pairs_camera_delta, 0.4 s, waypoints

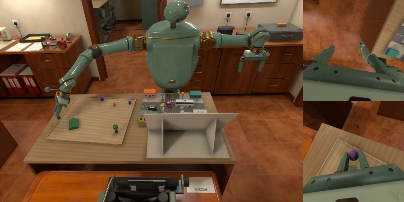R -572 71 1121, -44 86 26, -54 -49 69, 28. L 607 -192 1148, 4 79 61, -100 2 4, 110. Base. Camera 812, -4 -79 -61

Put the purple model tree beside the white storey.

R: position x=+0 y=+0 z=+0 grip=-9 | L: position x=+0 y=+0 z=+0 | base forward=+0 left=+39 turn_left=-0.1
